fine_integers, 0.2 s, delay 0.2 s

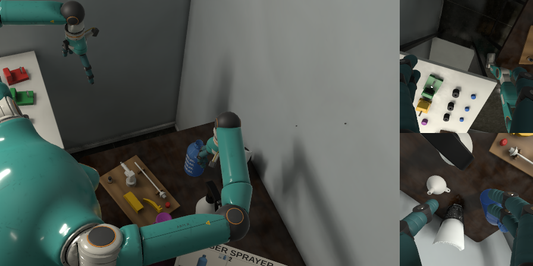R 546 -117 910, -1 0 -100, -52 86 1, 69, tips 0 -49 146, 12 38 147, -12 38 147. L 379 425 979, 0 0 -100, 0 -100 0, 126, tips 0 75 145, 12 -74 147, -12 -74 147. Base. Camera -138 -643 2300, 42 39 -82, 78 -62 11
54588,-11683,90963,8407,-30225,-68,6910,0,-4852,14583,1151,3768,14679,-1152,3768,14679,37870,42532,97901,-31408,0,-42,12610,0,7513,14545,1152,-7408,14653,-1151,-7408,14654,0,0,0

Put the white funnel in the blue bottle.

61202,-17468,84385,11555,-29204,12,4259,0,-3192,14585,1151,2621,14680,-1151,2621,14680,37886,41483,98902,-31408,2,-12,12610,0,7513,14545,1151,-7408,14654,-1152,-7408,14654,-4,-17,-1
